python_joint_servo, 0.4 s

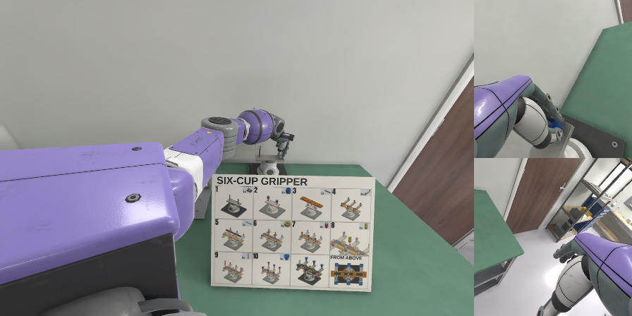R joints 25 134 37 110 119 -71 43, 421 -224 476, 0 0 -100, 100 0 0, 96, tips 15 -12 123, 21 106 124, 4 106 125, -13 107 122. L joints 107 57 -90 41 83 -42 13, 632 585 122, 5 4 -100, -91 -42 -7, 10, tips 14 -32 124, 23 -52 124, 5 -61 125, -10 -43 55. Torso joints 433. Base. Head 63 32. Camera 126 80 518, 39 76 -52, 89 -45 0
right.servo_j([0.431, 2.330, 0.640, 1.927, 2.074, -1.232, 0.743])
right.gripper.move(0.096)
right.move_thumb(0.015, -0.012, 0.123)
right.move_index(0.021, 0.106, 0.124)
right.move_middle(0.004, 0.106, 0.125)
right.move_ring(-0.013, 0.107, 0.122)
left.servo_j([1.875, 0.999, -1.575, 0.718, 1.452, -0.730, 0.224])
left.gripper.move(0.010)
left.move_thumb(0.014, -0.032, 0.124)
left.move_index(0.023, -0.052, 0.124)
left.move_middle(0.005, -0.061, 0.125)
left.move_ring(-0.010, -0.043, 0.055)
torso.move(0.433)
base.move(0.000, 0.000, 0.000)
head.move(1.101, 0.550)

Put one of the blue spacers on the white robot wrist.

left.servo_j([1.873, 1.000, -1.576, 0.721, 1.451, -0.729, 0.227])
left.gripper.move(0.015)
left.move_thumb(0.014, -0.029, 0.124)
left.move_index(0.023, -0.055, 0.125)
left.move_middle(0.006, -0.064, 0.125)
left.move_ring(-0.010, -0.043, 0.056)
head.move(1.099, 0.550)
